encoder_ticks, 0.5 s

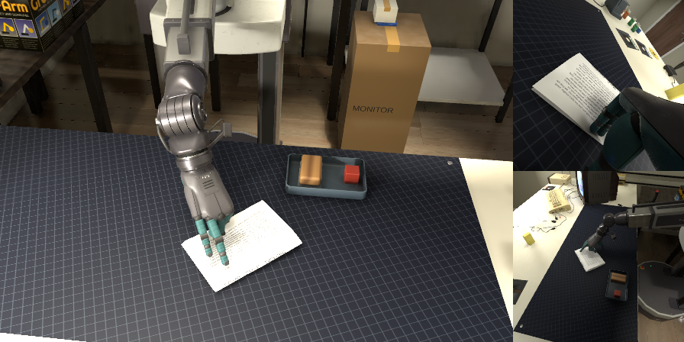R joints -8 81 92 16 -55 -38, 670 134 14, -7 -12 -99, 77 62 -13, 48, tips 8 -9 122, 21 52 120, 4 56 121, -17 141 92, -36 116 86. Torso joints 561. Camera 1291 281 725, -74 -8 -67, -11 99 0
1960,2966,92,2230,1424,1610,48,8,-9,122,21,52,120,4,56,121,-17,141,92,-36,116,86,561

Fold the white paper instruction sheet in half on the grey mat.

1930,3023,90,2188,1322,1684,50,9,-9,122,21,53,120,4,58,123,-17,142,92,-35,116,87,561
